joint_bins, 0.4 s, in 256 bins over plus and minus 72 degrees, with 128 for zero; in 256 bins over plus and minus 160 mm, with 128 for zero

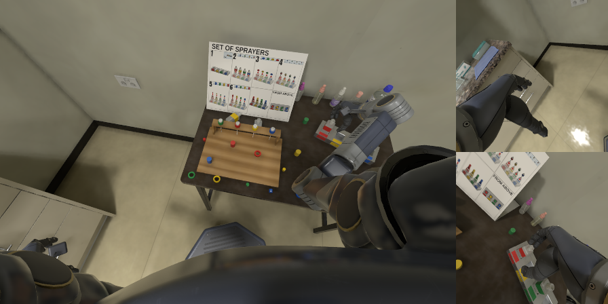R joints 35 29 24 80 14 -80 -46, 444 -539 147, 0 -1 -100, 97 -22 0, 52, tips 15 14 124, 24 80 126, 7 80 125, -10 40 66, -22 39 60. L joints 49 -22 32 130 32 -79 -32, 179 430 164, 0 0 -100, -77 -64 0, 96, tips 15 12 123, 21 -106 124, 4 -106 125, -13 -107 122, -28 -104 102. Torso joints 650. Base. Camera 95 -15 742, 46 -10 -88, -21 -98 0

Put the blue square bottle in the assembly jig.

121 129 126 127 136 118 111 137 128 128 128 128 128 128 128 128 128 128 128 128 128 128 128 128 128 128 128 128 128 128 255 128 128 128 128 128 128 128 128 128 128 128 128 128 128 128 128 128 128 128
